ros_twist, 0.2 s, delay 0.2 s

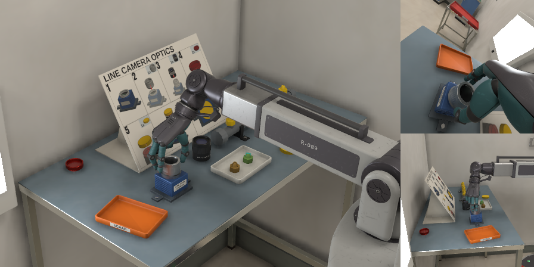R 647 -8 92, 0 0 -100, 43 90 0, 63, tips 15 9 122, 24 86 123, 6 86 123, -9 32 78, -18 32 70. Camera -174 1270 1079, 43 -75 -51, -87 -50 1

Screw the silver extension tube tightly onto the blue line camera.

twist: {linear: {x: 0.000, y: 0.000, z: 0.000}, angular: {x: 0.00, y: 0.00, z: 0.00}}
gripper: {position: 0.055}
thumb: {thumb_x: 0.000, thumb_y: 0.015, thumb_z: 0.000}
index: {index_x: 0.000, index_y: -0.015, index_z: 0.000}
middle: {middle_x: 0.000, middle_y: -0.015, middle_z: 0.000}
ring: {ring_x: 0.000, ring_y: 0.000, ring_z: 0.000}
little: {little_x: 0.000, little_y: 0.000, little_z: 0.000}
